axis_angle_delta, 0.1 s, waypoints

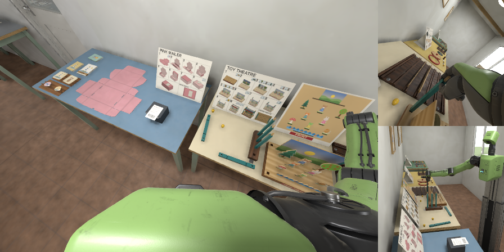R 319 -759 1012, -19 -19 -96, -43 -87 26, 14, tips 20 62 114, 23 84 126, 4 98 125, -9 33 67. Base. Camera 117 2 1569, 51 2 -86, 3 -100 0

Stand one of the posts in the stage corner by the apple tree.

position: 0.0 0.1 -0.6; rotation: -0.97 0.06 -0.25 0.7; gripper: 0.0; thumb: 0.2 0.8 -0.5; index: -0.2 -1.4 -0.1; middle: 0.0 0.1 0.0; ring: 0.0 0.0 0.0
